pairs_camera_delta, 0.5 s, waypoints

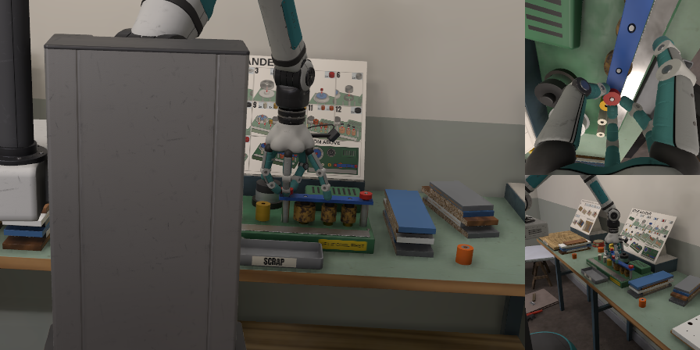R 54 28 1772, -5 95 31, -66 20 -73, 24, tips 0 -20 146, 89 -29 145, 11 16 146, -12 16 146, -89 -29 145. Base. Camera 646, 5 -95 -31

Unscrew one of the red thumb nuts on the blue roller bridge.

position x=+0 y=-1 z=-1 rotation rx=-2.4 ry=+42.6 rz=+13.7 grip=+8 thumb thumb_x=+0 thumb_y=-4 thumb_z=+0 index index_x=+1 index_y=+0 index_z=+0 middle middle_x=+3 middle_y=+3 middle_z=+0 ring ring_x=-3 ring_y=+4 ring_z=-1 little little_x=+0 little_y=+0 little_z=+0 | base forward=+0 left=+0 turn_left=+0.0
